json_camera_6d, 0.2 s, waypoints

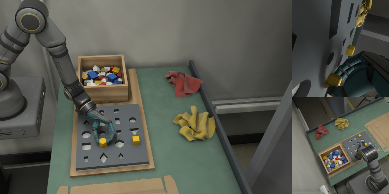R -159 160 1068, 4 97 -23, 99 -2 13, 22, tips 13 21 104, 17 56 106, 4 56 105. Base. Camera 897, 5 -74 -67
{"arm": {"position": [-0.159, 0.160, 1.068], "rotation": [-0.118, 0.238, 0.964, 0.992, -0.015, 0.125], "gripper": 0.022, "thumb": [0.013, 0.021, 0.104], "index": [0.017, 0.056, 0.106], "middle": [0.004, 0.056, 0.105]}, "base": [0.000, 0.000, 0.000]}

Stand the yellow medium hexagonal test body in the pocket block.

{"arm": {"position": [-0.159, 0.160, 1.068], "rotation": [-0.118, 0.238, 0.964, 0.992, -0.015, 0.125], "gripper": 0.023, "thumb": [0.013, 0.020, 0.104], "index": [0.017, 0.057, 0.106], "middle": [0.004, 0.057, 0.105]}, "base": [0.000, 0.000, 0.000]}
